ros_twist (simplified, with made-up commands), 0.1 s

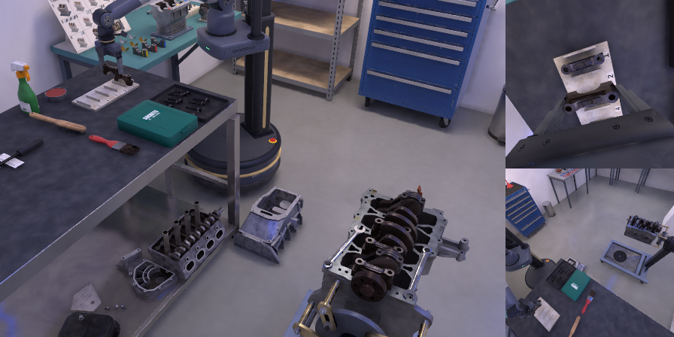R 680 164 907, 0 0 -100, -50 86 0, 95. Base. Camera 1145 2223 1864, -40 -70 -60, -87 49 2

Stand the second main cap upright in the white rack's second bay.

twist: {linear: {x: 0.000, y: 0.000, z: 0.000}, angular: {x: 0.00, y: 0.00, z: 0.00}}
gripper: {position: 0.085}
cmd_vel: {linear: {x: 0.000, y: 0.000}, angular: {z: 0.00}}
